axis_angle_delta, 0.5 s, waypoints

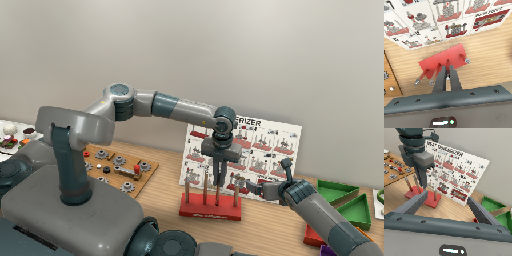R 608 -274 228, 65 53 -54, 63 -78 0, 128. L 625 -92 135, 0 0 -100, 15 -99 0, 12. Base. Camera -460 -565 1169, 73 39 -57, 49 -87 2

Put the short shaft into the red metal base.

right position: 0.0 0.0 0.0
left position: 0.0 0.0 -1.1; gripper: 0.0
base: 0.0 0.0 0.0
